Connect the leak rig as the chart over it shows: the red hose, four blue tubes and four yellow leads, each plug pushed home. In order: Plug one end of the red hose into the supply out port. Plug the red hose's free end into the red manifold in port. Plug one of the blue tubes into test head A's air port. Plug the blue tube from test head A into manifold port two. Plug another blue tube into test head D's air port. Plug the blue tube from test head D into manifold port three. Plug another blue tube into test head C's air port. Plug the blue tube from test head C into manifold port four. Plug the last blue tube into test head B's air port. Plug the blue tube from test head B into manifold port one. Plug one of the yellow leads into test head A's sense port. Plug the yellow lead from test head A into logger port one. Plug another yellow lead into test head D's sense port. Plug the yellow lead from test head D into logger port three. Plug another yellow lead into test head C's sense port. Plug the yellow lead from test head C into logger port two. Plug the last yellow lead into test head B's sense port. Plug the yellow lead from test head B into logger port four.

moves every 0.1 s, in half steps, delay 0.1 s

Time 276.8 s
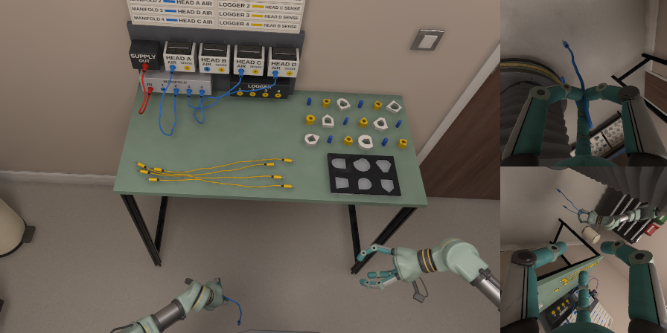C558 R593765334424565501436424503059t500462647i533519647m468519647e671722270 L489864341530592524501475597000t500509633i507495633m496497633e425783281

hold
hold
hold
hold
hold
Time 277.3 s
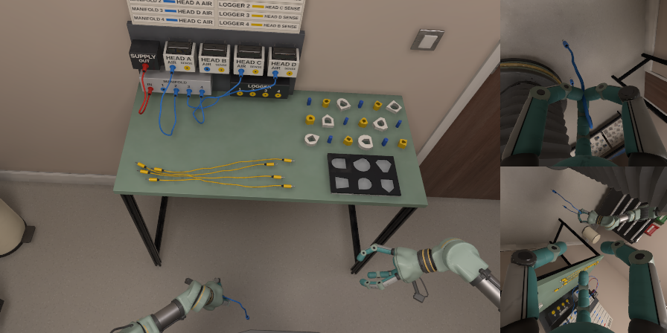C558 R593765334424564501436424503059t500462647i533519647m468519647e671722270 L489864341530592524501475597000t500509633i507495633m496497633e425783281

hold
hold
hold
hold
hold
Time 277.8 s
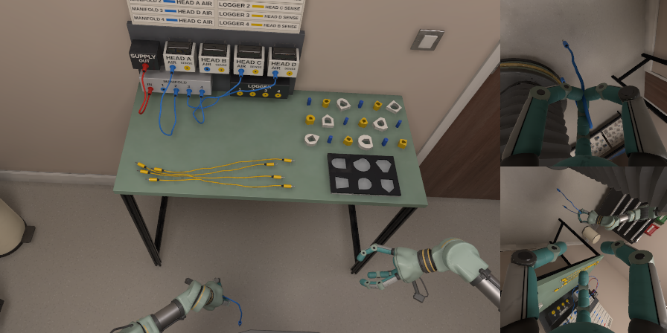C558 R593765334424564501436424503059t500462647i533519647m468519647e671722270 L489864341530592524501475597000t500509633i507495633m496497633e425783281

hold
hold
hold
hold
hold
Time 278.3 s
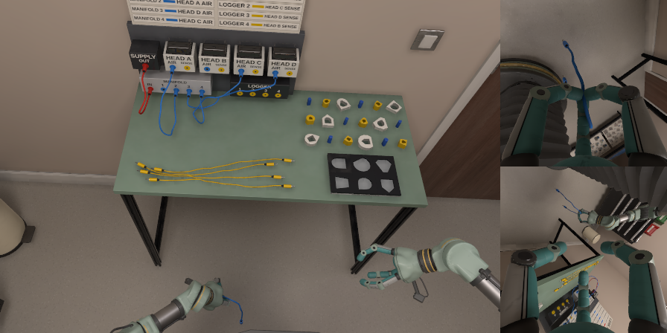C558 R593765334424564501436424503059t500462647i533519647m468519647e671722270 L489864341530592524501475597000t500509633i507495633m496497633e425783281

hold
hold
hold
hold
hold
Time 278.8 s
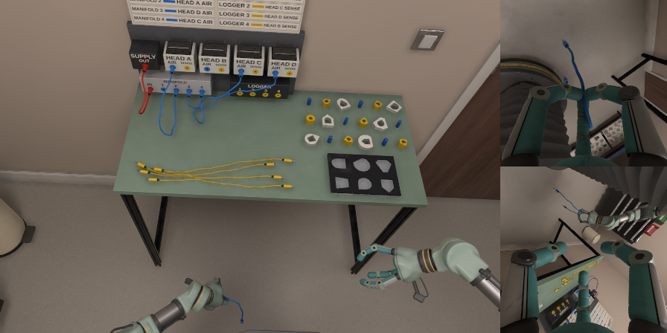C558 R593765334424564501436424503059t500462647i533519647m468519647e671722270 L489864341530592524501475597000t500509633i507495633m496497633e425783281

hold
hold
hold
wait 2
L502456504498500502500
L505414510495500507500
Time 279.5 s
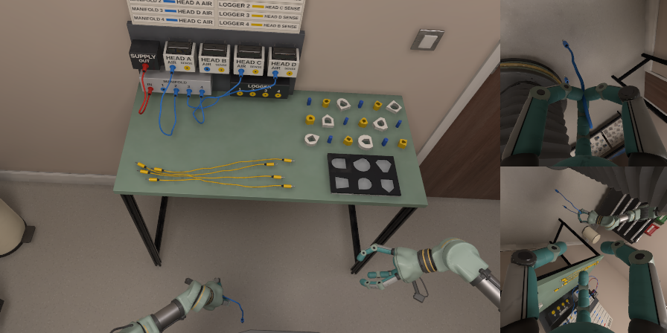C558 R593765334424564501436424503059t500462647i533519647m468519647e671721270 L489864341530592524501475597000t500509633i507495633m496497633e425783281

L510382517491500511500
L514378519489500511500
L514376519491498511500
L512378517491498511500
L510378515489500511500
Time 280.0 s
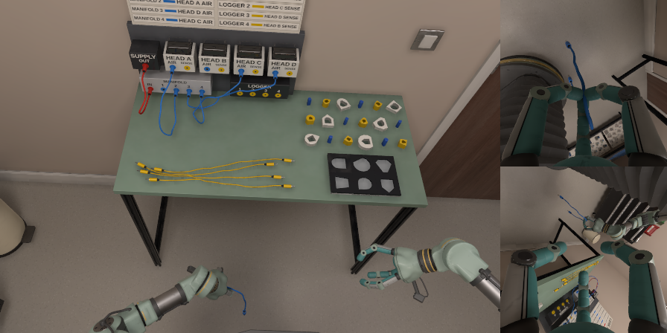C558 R593765334424564501436424503059t500462647i533519647m468519647e671721270 L491842344524595519502480598000t500509633i507495633m496497633e422775291

L512380515489500511500
L514380515489500511500
L516378514491500509500e513416583
L519378510491500509500e519412583
L524380503493500509500e524416576
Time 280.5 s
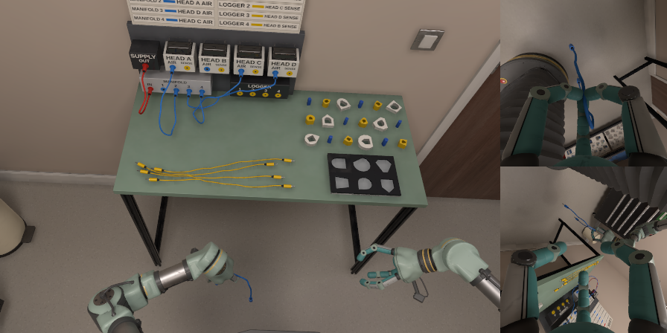C558 R593765334424564501436424503059t500462647i533519647m468519647e671721270 L494817348516598513502487599000t500509633i507495633m496497633e423761307

L532382497493500509500
L538384494493500507500
L540384494495500507500
L539386492494500505500
L539386490494498505500
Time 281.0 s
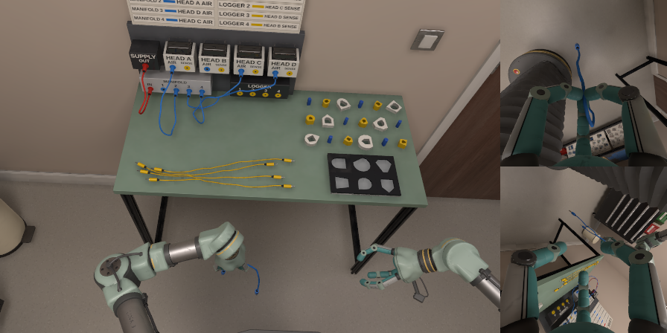C558 R593765334424564501436424503059t500462647i533519647m468519647e671722270 L501791348510599508503492600000t500509633i507496634m496497633e429744322

L539386488494498505500
L539384488495500507500
L537384488495500507500
L537384490494500505500
L537384490494500505500
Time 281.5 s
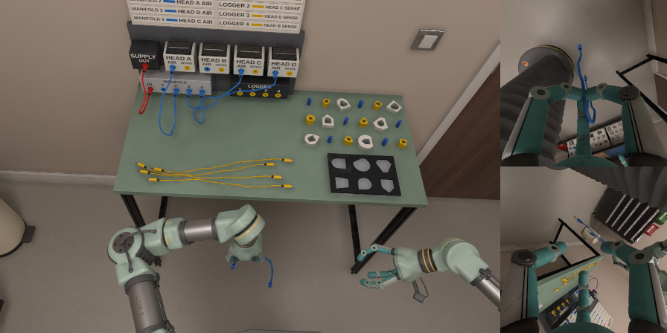C558 R593765334424564501436424503059t500462647i533519647m468519647e671721270 L510767346505600504503495600000t500509633i507496634m496497633e440726332

L537384490494500505500
L537384488496500504500
L539388486496500504500
L541394486
L541400484498500502500
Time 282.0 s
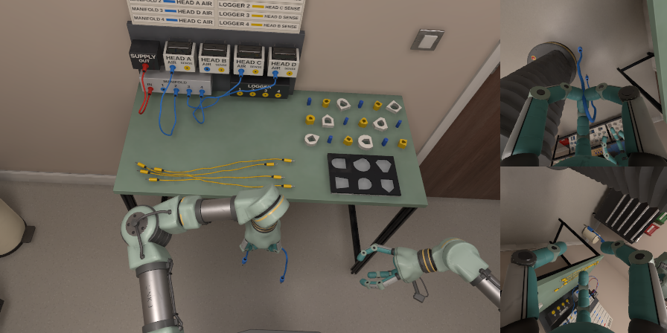C558 R593765334424564501436424503059t500462647i533519647m468519647e671721270 L518742344501600501502499600000t500509633i507496634m496497633e451706337

L540404482
L540408482
L542410480
L542412480
L542412478
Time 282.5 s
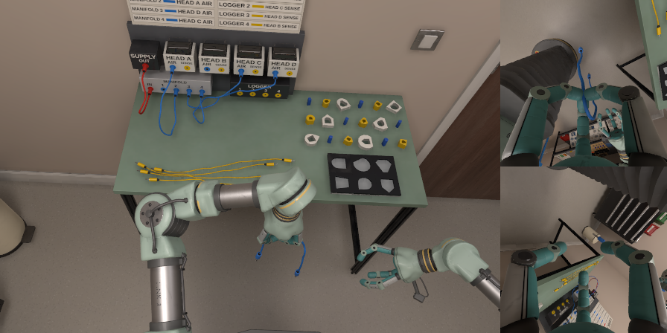C558 R593765334424564501436424503059t500462647i533519647m468519647e671721270 L527723341500600500502500600000t500509633i507496634m496497633e462688336

L540414476e547420473
L538418476e543424469
L524442483
L511470491
hold
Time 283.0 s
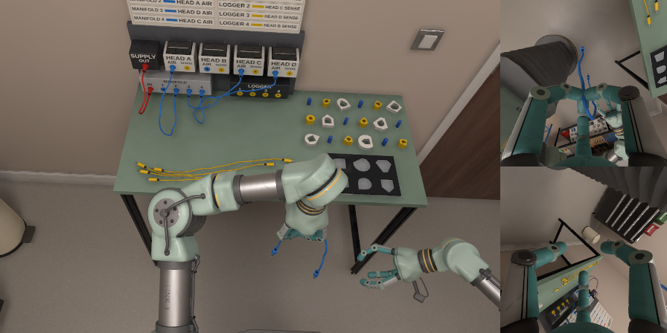C558 R593765334424564501436424503059t500462647i533519647m468519647e671721270 L536705337500600500502500600000t500509633i507496634m496497633e472672330

hold
hold
hold
hold
L497498494
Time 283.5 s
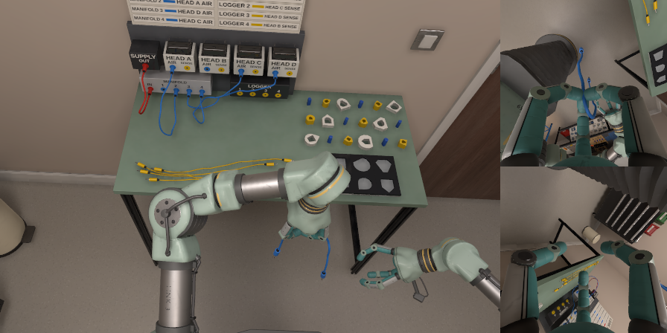C558 R593765334424565501436424503059t500462647i533519647m468519647e671721270 L537703336500600500502500600000t500509633i507496634m496497633e472671330

hold
L495498494
hold
hold
hold
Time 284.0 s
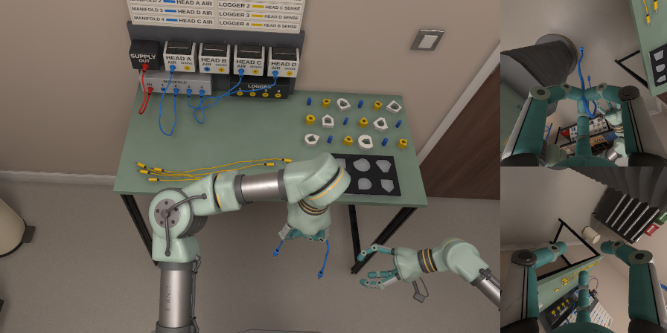C558 R593765334424564501436424503059t500462647i533519647m468519647e671721270 L537703336500600500502500600000t500509633i507496634m496497633e472671330

hold
hold
hold
hold
hold
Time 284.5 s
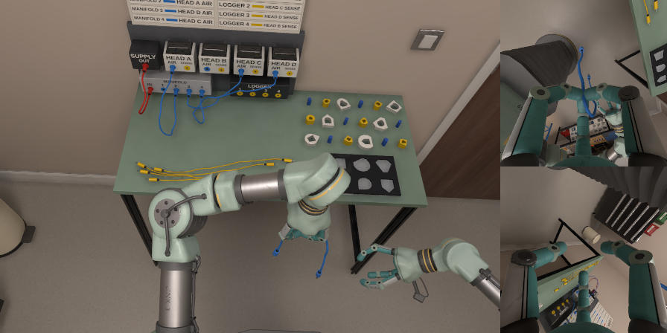C558 R593765334424564501436424503059t500462647i533519647m468519647e671721270 L537703336500600500502500600000t500509633i507496634m496497633e472671330

hold
hold
hold
hold
hold
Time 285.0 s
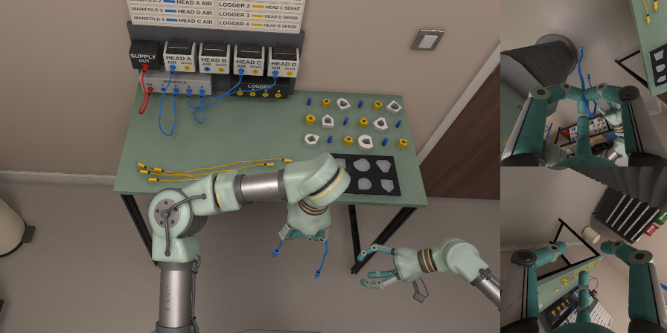C558 R593765334424564501436424503059t500462647i533519647m468519647e671721270 L537703336500600500502500600000t500509633i507496634m496497633e472671330

hold
hold
hold
hold
hold
B503503500
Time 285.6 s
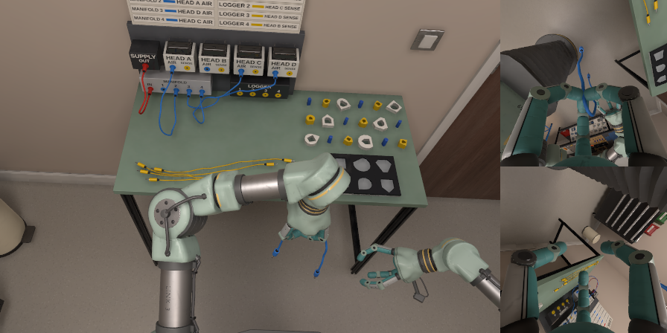C558 R593765334424564501436424503059t500462647i533519647m468519647e671721270 L537703336500600500502500600000t500509633i507496634m496497633e472671330

B509508500
B516515500
B523521500
B529527499
B534532499
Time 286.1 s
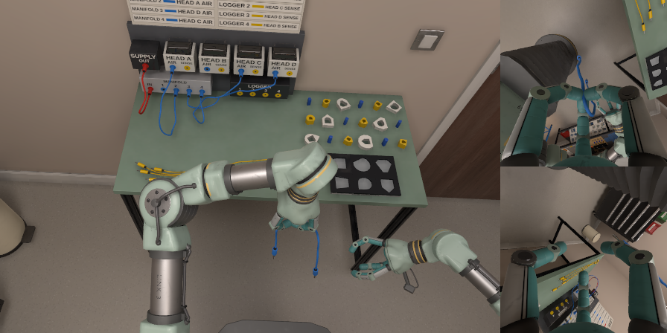C558 R586765341423564501436424503059t500462647i533519647m468519647e665722277 L530703343500600500502500600000t500509633i507496634m496497633e466671336

B538536499
B542539499
B546543499
B549546500
B551547500
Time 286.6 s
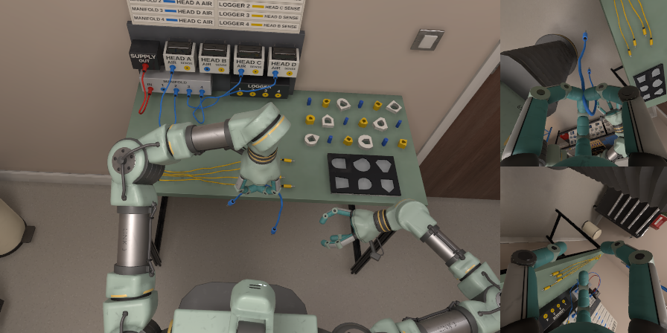C558 R567765364423564502436423503059t500462647i533519647m468519647e647722298 L510703366500600500503500600000t500509633i507496634m496497633e448671358

B552548499
B553549499
B552548499
B549546499
B547543499
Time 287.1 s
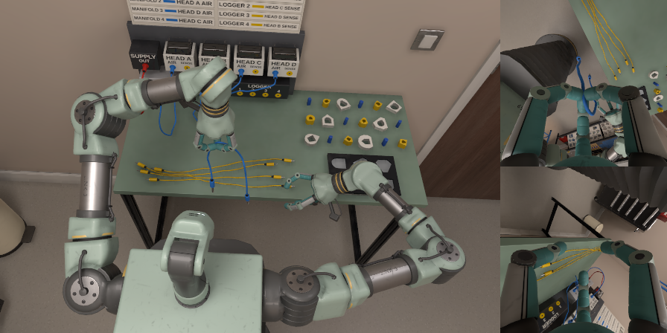C558 R542765393424565502436424504059t500462647i533519647m468519647e622721326 L485703396500600500503500600000t500509633i507496634m496497633e423671387

B544540499
B540537500
B535533500
B529528499
B523522499
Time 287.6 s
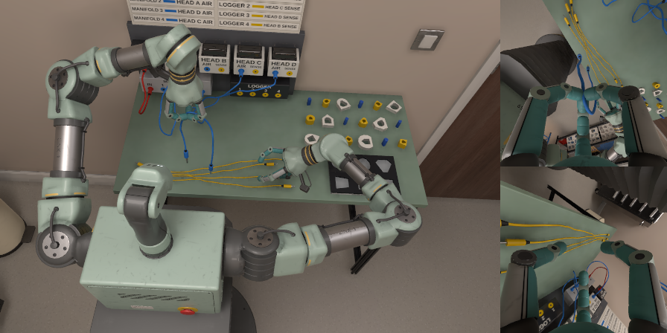C558 R523765415424565502436424504059t500462647i533519647m468519647e602721349 L466703418500600500503500600000t500509633i507496634m496497633e404671410

B517516500
B511510500
hold
hold
hold
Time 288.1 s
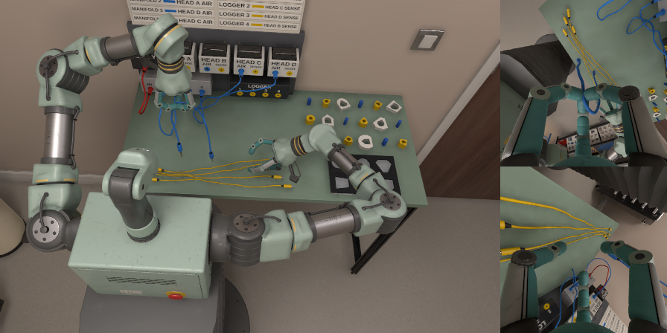C558 R517765421424565502435424504059t500462647i533519647m468519647e595721357 L460703424501600500503500600000t500509633i507496634m496497633e396671419

hold
hold
hold
L496498498
hold
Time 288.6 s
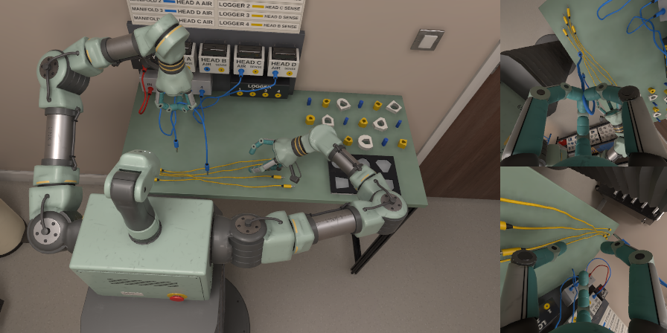C558 R517765421424565502436424504059t500462647i533519647m468519647e595722357 L461703424500600500503500600000t500509633i507496634m496497633e396671419

hold
hold
hold
hold
hold
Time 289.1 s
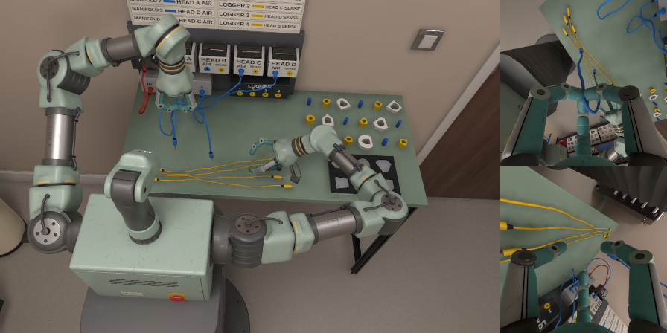C558 R517765421424564502436424504059t500462647i533519647m468519647e595721357 L461703424500600500503500600000t500509633i507496634m496497633e396671419

hold
hold
hold
hold
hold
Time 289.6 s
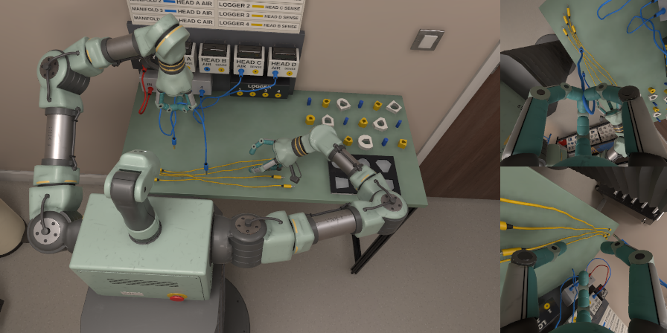C558 R517765421424564502436424504059t500462647i533519647m468519647e595721357 L461703424500600500503500600000t500509633i507496634m496497633e396671419

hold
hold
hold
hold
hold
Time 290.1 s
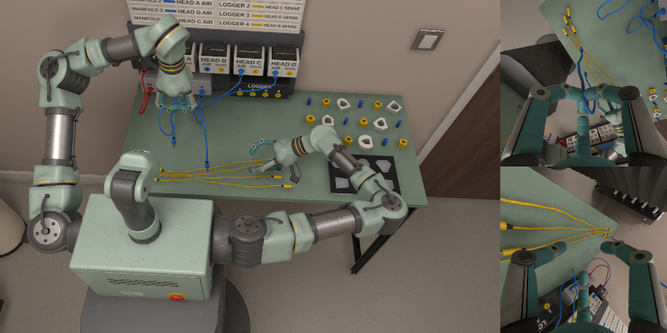C558 R517765421424564502436424504059t500462647i533519647m468519647e595721357 L461703424500600500503500600000t500509633i507496634m496497633e396671419

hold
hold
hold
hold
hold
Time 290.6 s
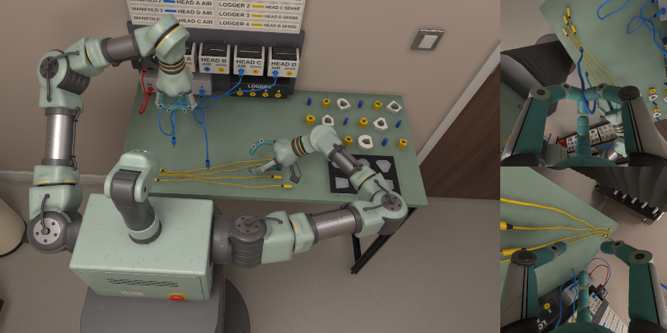C558 R517765421424564502436424504059t500462647i533519647m468519647e595721357 L461703424500600500503500600000t500509633i507496634m496497633e396671419

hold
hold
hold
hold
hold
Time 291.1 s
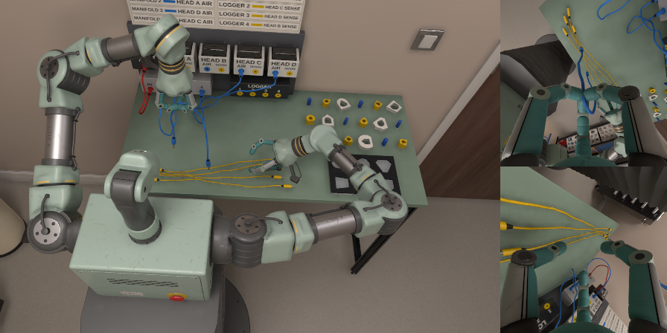C558 R517765421424564502436424504059t500462647i533519647m468519647e595721357 L461703424500600500503500600000t500509633i507496634m496497633e396671419

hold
L500514520
L505532544
L507546564
L508548568
L508546568500498500500
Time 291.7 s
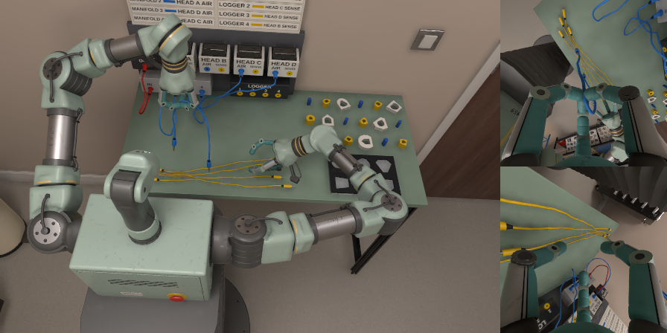C558 R517765421424564502436424504059t500462647i533519647m468519647e595721357 L462706428500600500503500600000t500509633i507496634m496497633e397674420

L507546564
L506544554
L505546544
L505544530
R498498502 L506542519
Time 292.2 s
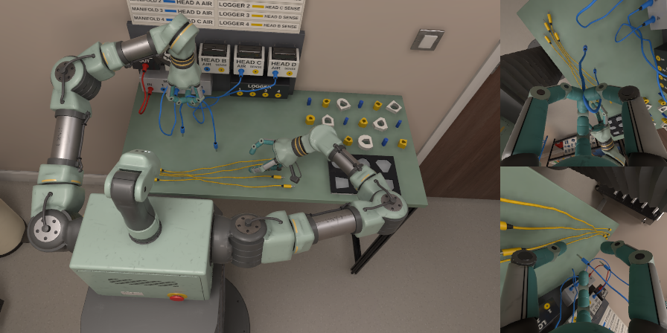C558 R517765421424564502436424504059t500462647i533519647m468519647e595721357 L464718444500600499503501600000t500509633i507496634m496497633e400680423

R501506522 L511534509
R501514544 L516528500
R499522563500498500500 L526518497
R498524569 L534510496
R498524569 L540502497
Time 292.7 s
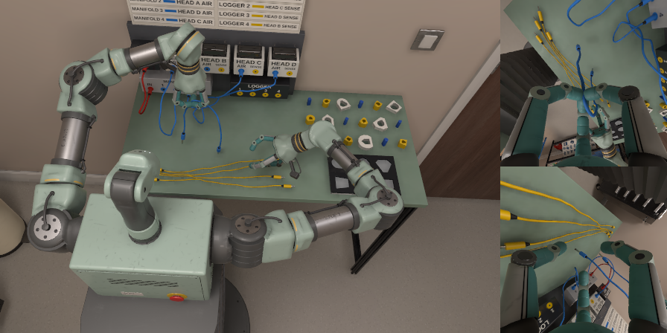C558 R518768427423564502436423504059t500462647i533519647m468519647e593724362 L467726446500600500503500600000t500509633i507496634m496497633e403686425

R499522564 L540500495
R499514542 L528498495
R498504520 L513496494500500498500
L502496496
hold
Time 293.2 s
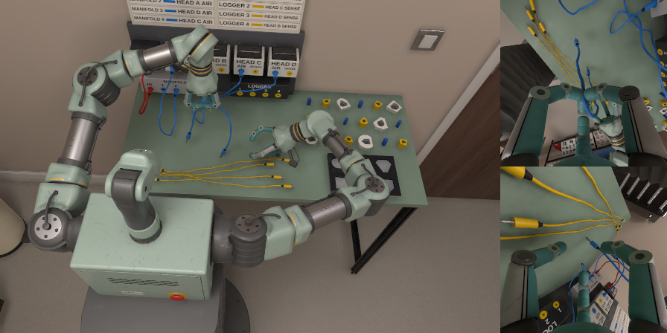C558 R518772439423564501436423504059t500462647i533519647m468519647e588728373 L475727446500600500503500600000t500509633i507496634m496497633e410686424

hold
hold
R500498498500498500500
hold
hold
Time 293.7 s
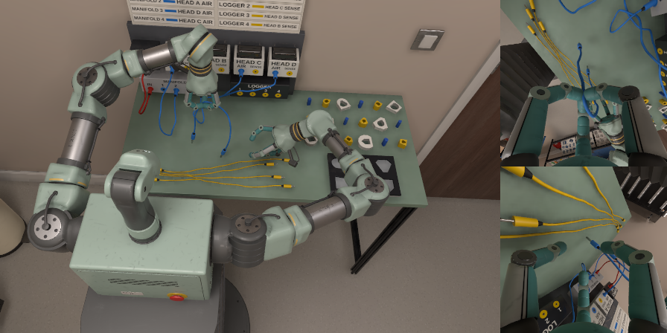C558 R518772440424564501436424503059t500462647i533519647m468519647e588728373 L475727446501600499503501600000t500509633i507496634m496497633e410686424

hold
hold
hold
hold
hold
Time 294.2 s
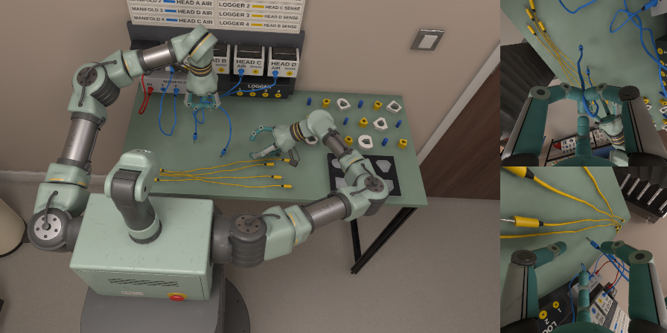C558 R518772440423564501436423503059t500462647i533519647m468519647e588728373 L475727446501600499503501600000t500509633i507496634m496497633e410686424

hold
hold
hold
R464506502504502483500t500505500i496498500m505498500
R432512508507502469500
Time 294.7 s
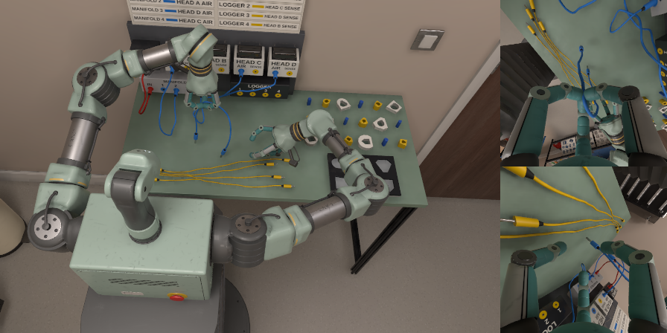C558 R518772440423564501436423503059t500462647i533519647m468519647e588728373 L475727446501600499503501600000t500509633i507496634m496497633e410686424

R407516511510502461500t500505500i496498500m505497500
R404516509510502461500t500505500i496498500m504497500e456484575
R408516506508502467500i496498500e454484574 Le508508501
R416514504505500475500t500503499i497498499m503498499e452490570
R426514502502500486500t500507498i491495497m510495497e454500560
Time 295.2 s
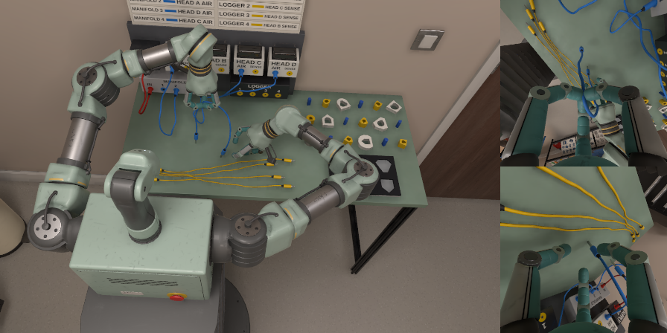C558 R501776442442581505419442500045t500470647i527516646m474515647e581725385 L475727446501600499503501600000t500509633i507496634m496497633e410686424

R434510500t500502499i498499499m503499499e461506547
R456506499t500505499i495497499m506497498e475504529
R475502497t500497501i503502502m495502502
hold
Rt500501501i499499501m500500501
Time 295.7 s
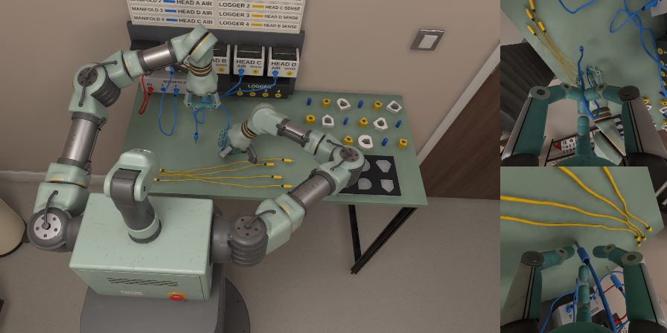C558 R490779443447585506415447500032t500475645i521513645m480512645e575725394 L475727446501600499503501600000t500509633i507496634m496497633e410687424

hold
Rt500504500i496498500m504498500
Rt500504500i496498500m504498500
Rt500504500i496498500
Rt500504500i496498500m504498500
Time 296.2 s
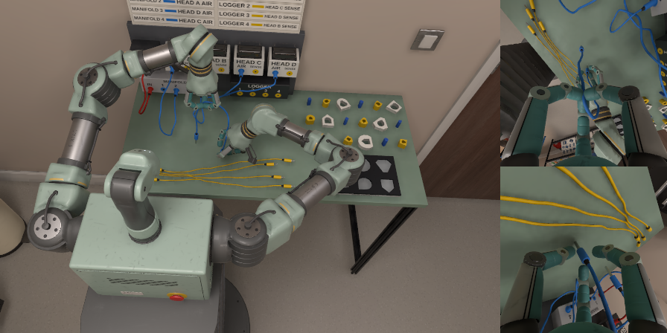C558 R489779442447585506415447500030t500477646i520512646m480511646e575725394 L475727446501600499503501600000t500509633i507496634m496497633e410687424

Rt500504500i496498500m504498500
Rt500504500i496498500m504498500
Rt500504500i496497500m504498500
Rt500504500i496497500m504497500
Rt500504500i496497500m504497500
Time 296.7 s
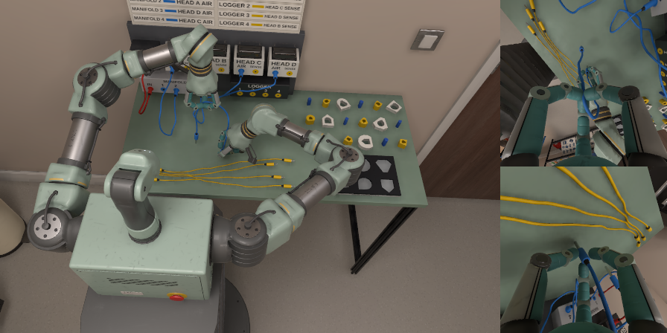C558 R489779442447585506415447500017t500484646i514509646m486509646e575725394 L475727446501600499503501600000t500509633i507496634m496497633e410687424

Rt500504500i496497500m504497500
Rt500502499i497498498m503498498
Rt500507496i490494494m510494494
R498498498t500513493i483490489m516491489
Rt500514492i482490488m518490488
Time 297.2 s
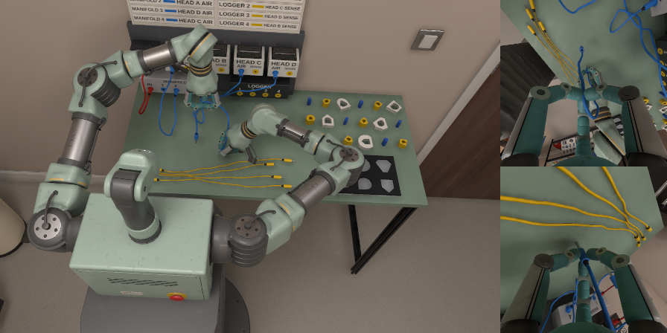C558 R489779442447585506415447500011t500486646i512507646m489506646e575725394 L475727446501600499503501600000t500509633i507496634m496497633e410687424

Rt500509495i488493493m512494493
hold
R498494498504500498500 L494498497500498498500
R498478500511494489500 L476498499499492490500
R496462502520488478500 L454500499498486480500
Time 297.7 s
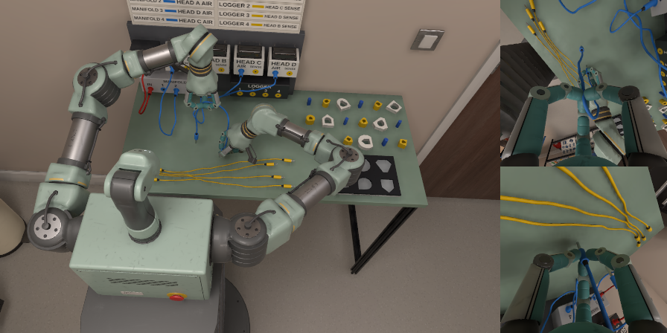C558 R489779443447585506415447499009t500487646i511506646m489506646e575725394 L475727446501600499502501600000t500509633i507496634m496497633e410687424

R494448505527482471500 L437500499499480472500
R494444505529480469500 L433502498496478468500
R498442502531480468500 L437502497496478468500
R502442502531480468500 L443502498494480468500
R502444502531480468500 L447502498492480469500
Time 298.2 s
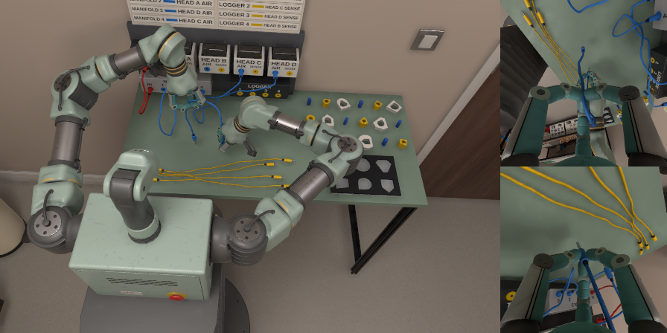C558 R489770444463591517408466481009t500487646i511506646m489506646e572716398 L464727447520598499489503599000t500509633i507496634m496497633e391697428

R500446504529480469500 L449504498492480469500
R493446509529480469500 L451504496491480473500
R487444512529480469500 L453504495492480479500e449558492
R481444514531480468500 L461504496491480489500
R478446515531480468500 L470504497491482495500
